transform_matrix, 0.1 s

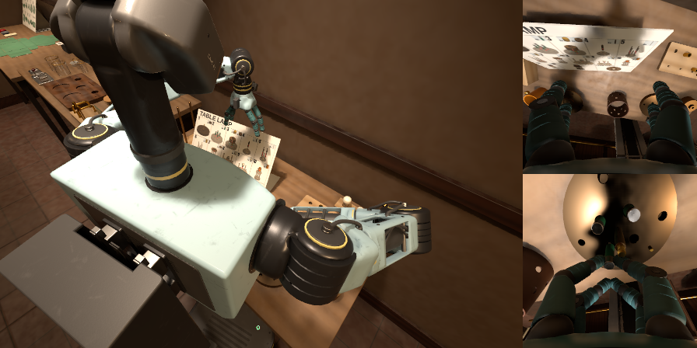R 216 -80 73, -15 12 -98, -53 -85 -2, 8, tips 19 -13 131, 19 12 131, -19 7 129, -19 -5 129. L 515 159 348, 0 0 -100, 0 -100 0, 112, tips 19 66 131, 19 -66 131, -19 -66 131, -19 66 131. Base. Camera -101 -233 857, 61 31 -72, 48 -88 2
right matrix: 0.833 -0.533 -0.149 0.216 -0.519 -0.846 0.122 -0.080 -0.191 -0.024 -0.981 0.073; gripper: 0.008; thumb: 0.019 -0.013 0.131; index: 0.019 0.012 0.131; middle: -0.019 0.007 0.129; ring: -0.019 -0.005 0.129
left matrix: 1.000 0.000 -0.002 0.515 0.000 -1.000 0.000 0.159 -0.002 0.000 -1.000 0.348; gripper: 0.112; thumb: 0.019 0.066 0.131; index: 0.019 -0.066 0.131; middle: -0.019 -0.066 0.131; ring: -0.019 0.066 0.131
base: 0.000 0.000 0.000

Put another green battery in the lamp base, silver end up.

right matrix: 0.833 -0.532 -0.149 0.217 -0.519 -0.846 0.123 -0.080 -0.191 -0.025 -0.981 0.066; gripper: 0.000; thumb: 0.019 -0.005 0.127; index: 0.019 -0.002 0.124; middle: -0.019 -0.002 0.125; ring: -0.019 0.004 0.124
left matrix: 1.000 -0.001 -0.001 0.515 -0.001 -1.000 0.000 0.159 -0.001 0.000 -1.000 0.348
